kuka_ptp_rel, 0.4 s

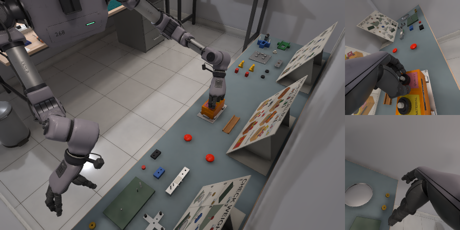R joints 28 1 97 141 111 -110, 562 -289 1038, 11 -1 -99, 5 -100 2, 96, tips 15 -12 123, 26 105 124, 5 106 125, -16 106 122, -40 102 103. L joints -2 44 89 74 -66 -58, 424 451 888, 0 0 -100, -64 77 0, 34, tips 16 -22 124, 23 -72 125, 5 -72 126, -12 -43 55, -28 -40 51. Torso joints 576. Base. Camera 988 -228 1720, -55 41 -73, 62 79 -2

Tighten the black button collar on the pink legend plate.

R: PTP_REL {A1 -0.07, A2 0.02, A3 0.08, A4 0.01, A5 0.02, A6 -0.02}
L: PTP_REL {A1 -9.35, A2 -7.76, A3 10.91, A4 -41.25, A5 11.77, A6 59.25}
L: GRIP(34.2)
L: SET_ring({ring_x 0.0, ring_y 2.1, ring_z 7.5})
L: SET_little({little_x 0.1, little_y 2.1, little_z 5.8})
